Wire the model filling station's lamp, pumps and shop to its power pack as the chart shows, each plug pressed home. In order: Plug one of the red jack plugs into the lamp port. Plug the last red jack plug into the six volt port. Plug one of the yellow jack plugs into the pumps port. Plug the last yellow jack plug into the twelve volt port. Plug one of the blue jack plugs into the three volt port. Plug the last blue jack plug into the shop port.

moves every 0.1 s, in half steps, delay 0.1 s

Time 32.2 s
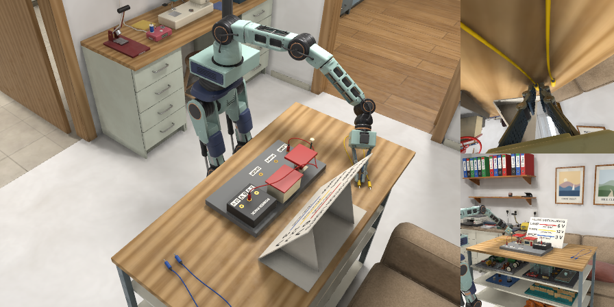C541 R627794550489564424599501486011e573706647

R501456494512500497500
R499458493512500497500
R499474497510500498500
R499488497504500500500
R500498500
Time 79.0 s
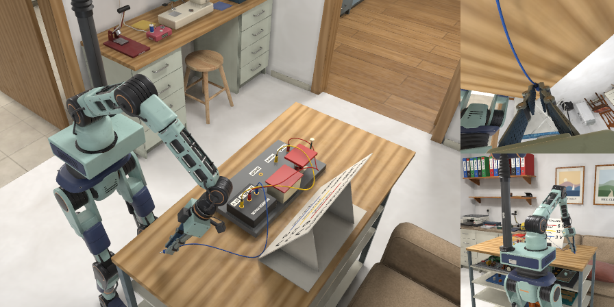C541 R455779460447585494512500401011e436664497

R553448596504520467500e452424538
R558452601502520466500e456430544
R559454602502520466500e456436548
R561460602500520465500
R563466603500522465500
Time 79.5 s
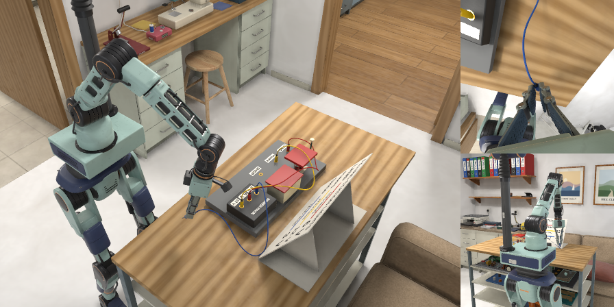C541 R471766486477597501495500400011e423644508

R565470604499522464500
R566474607495524463500
R565482604493524462500
R567492600493524462500
R564504591491522465500
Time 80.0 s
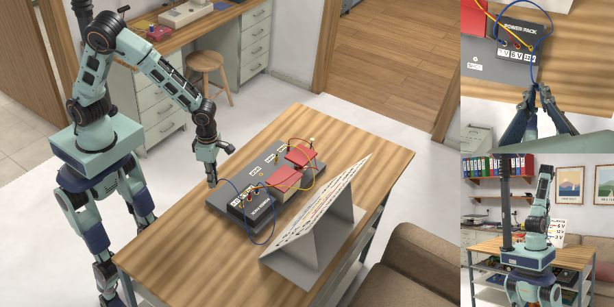C541 R489759514511599497473500404011e415632525

R562514581490520469500
R556520571491518472500e527504561
R547522561490514478500e532508556
R540520551491512481500e533512559
R539522549492512483500e534516575
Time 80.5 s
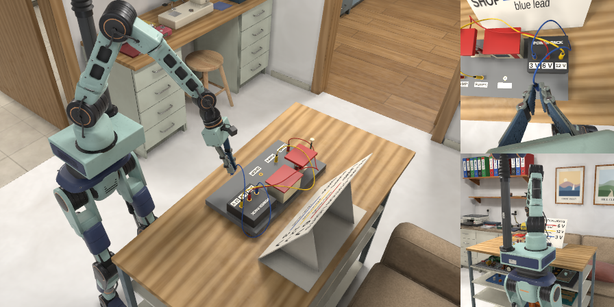C541 R504763533534593485458501409011e421631541

R540524547492512483500e536522595
R545524547490512482500e537530613
R546524545489514482500e530540623
R548526544489514482500e524554636
R552534545485516480500e520576656
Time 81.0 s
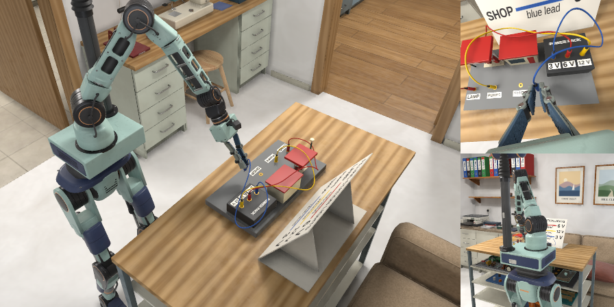C541 R515770546545585474447501415011e430638566

R555536543483516479500
R551534534484516477500
R540528523487514481500
R527518512489510486500
R515510505493506492500
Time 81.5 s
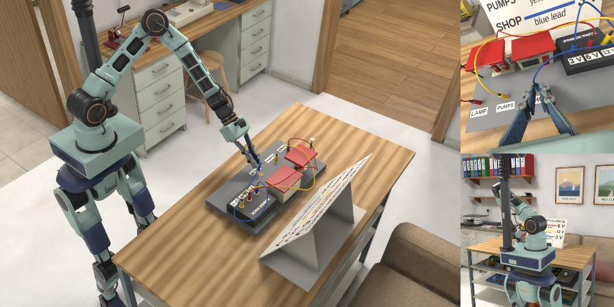C541 R527779555553573457436501423011e435659599

hold
R503502499499500497500
hold
hold
hold
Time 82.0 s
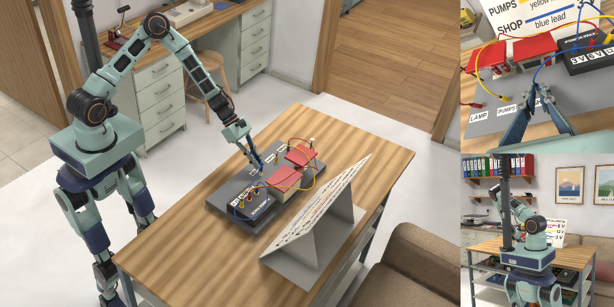C541 R529780555555570454435501424011e435664604

R499502497
R501506498
R501510498
R501512498
R498512499
R497510501
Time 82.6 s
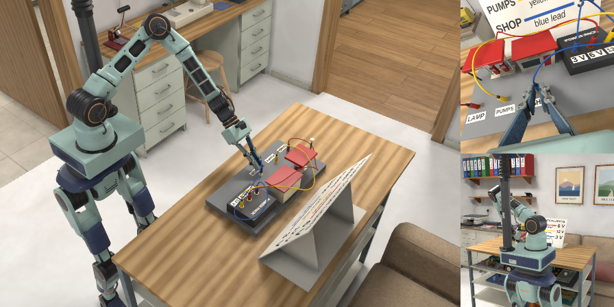C541 R529782555555570454435501424011e435667606

R499508497
hold
hold
hold
R501508498
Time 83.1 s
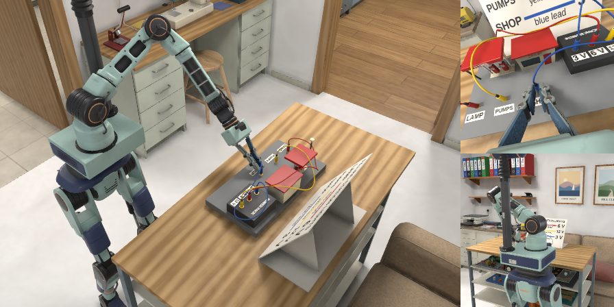C541 R529783555555570454435501424011e435668607

R501516498
R501520498
R500522500
R500520500
hold
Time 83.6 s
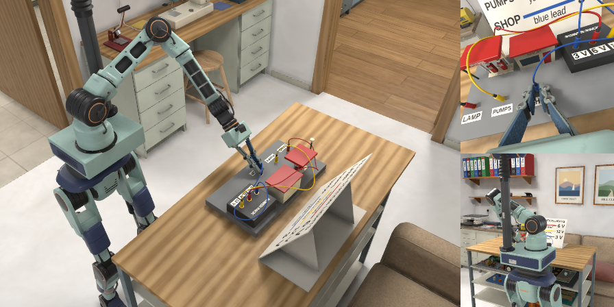C541 R529785555556569453435501424011e435671609

R500508500
R500504500
R500500500
R500498500
R500496500
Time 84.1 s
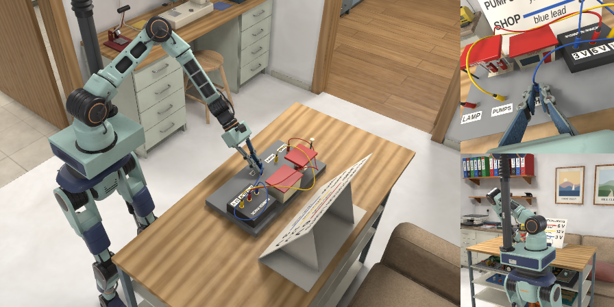C541 R529785555555570454435501424011e435671608

hold
hold
R500496500500500500514
R500496500500500500510
hold
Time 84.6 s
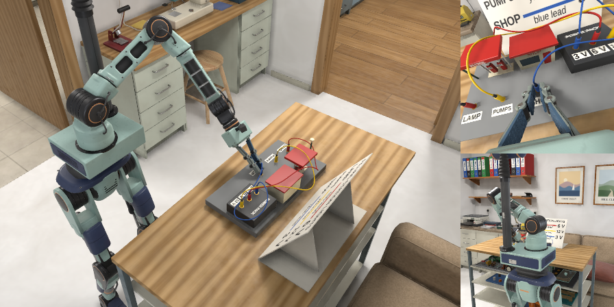C541 R529784554555570454435501424017e436669607

R499502502
R498498504
R496490505
R489478510499498502540
R480460520501498503540
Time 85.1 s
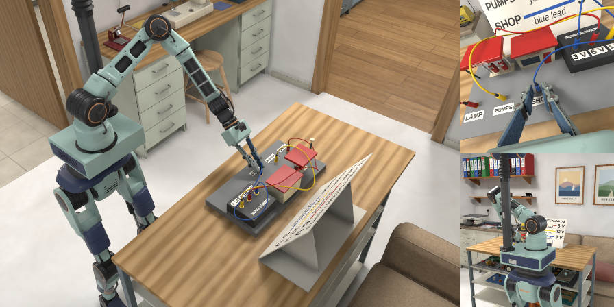C541 R528783555555570454435501424022e435668607

R472440527501498503540
R466420531499500502540
R468414532498500499540
R472418527498502499540
R478434519498504499540
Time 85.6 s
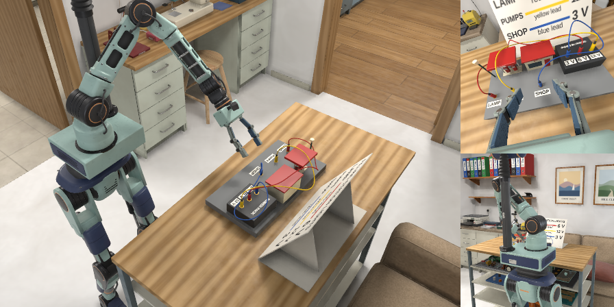C541 R520764563555570455436500423084e425650598

R487452509500502500540
R494472504500502500533
hold
hold
hold
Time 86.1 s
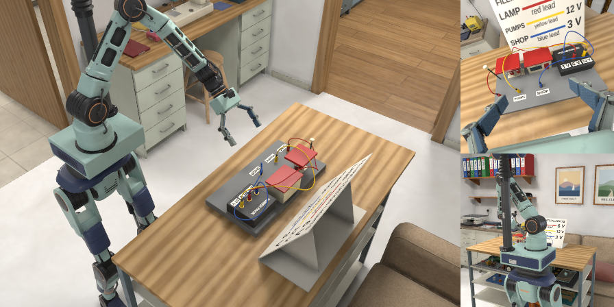C541 R518754565554570454435500424138e419642592

hold
hold
hold
hold
hold
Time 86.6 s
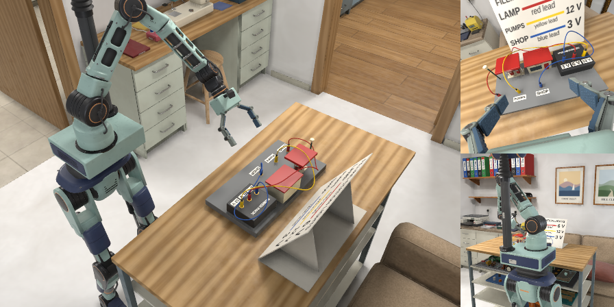C541 R518755565554570454435500424138e419642592

hold
hold
hold
hold
hold
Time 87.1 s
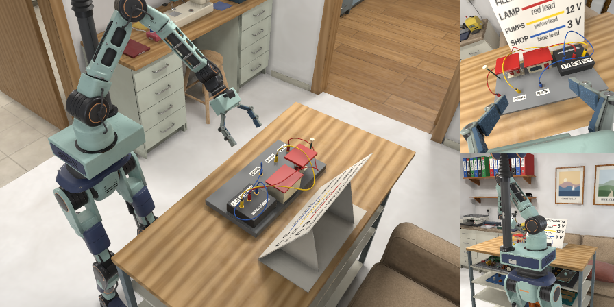C541 R518755565554570454435500424138e419642592

done
